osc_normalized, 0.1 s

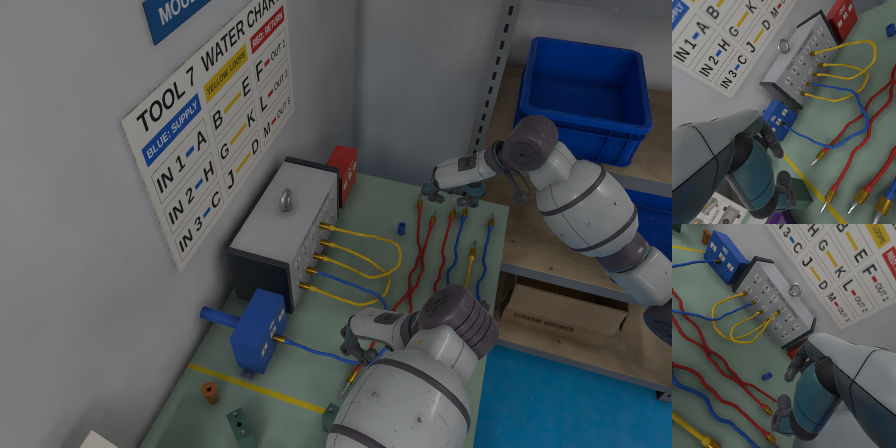R 621 -383 164, 12 -25 -96, 91 42 0, 13, tips 24 35 133, 26 82 136, 8 55 93. L 530 62 155, 1 26 -97, -100 4 0, 12, tips 24 -35 133, 26 -81 135, 8 -54 93. Base. Camera 317 416 961, 43 -53 -73, -78 -62 0

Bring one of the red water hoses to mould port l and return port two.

[-0.001, -0.002, -0.001, 0.000, 0.000, 0.000, 0.79, 0.000, 0.000, 0.000, 0.000, 0.000, 0.000, 0.000, 0.000, 0.000, 0.000, 0.000, 0.000, 0.000, 0.000, 0.000, 0.79, 0.000, 0.000, 0.000, 0.000, 0.000, 0.000, 0.000, 0.000, 0.000, 0.013, -0.013, 0.004]
